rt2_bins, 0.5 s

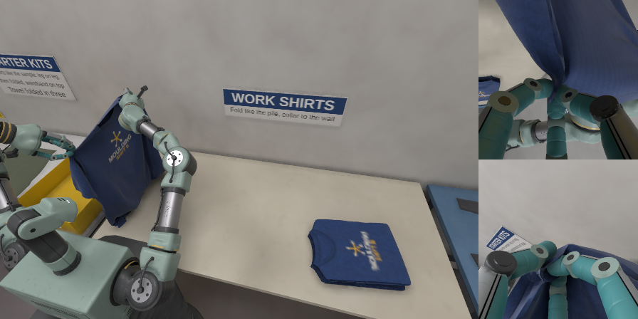R 690 185 559, 82 57 -9, 4 -21 -98, 8, tips 0 -11 148, -7 1 137, -16 9 148. L 315 183 559, 58 -32 -75, 49 87 1, 0, tips 0 3 147, 12 -6 149, -5 -6 148. Base. Camera -148 -550 1045, 72 22 -66, 25 -97 -4

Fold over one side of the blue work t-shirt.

0 128 79 80 102 145 123 255 128 128 128 128 128 128 128 128 128 128 79 80 116 139 122 182 128 128 128 128 128 128 128 128 128 128 128 128
